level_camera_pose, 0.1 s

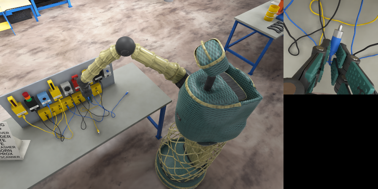R -430 1235 984, 0 100 3, 89 -1 46, 13. Base. Camera 1433, 1 76 65, 100 -1 0
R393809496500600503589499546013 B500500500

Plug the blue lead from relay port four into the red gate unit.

R383809504499600502584500554000
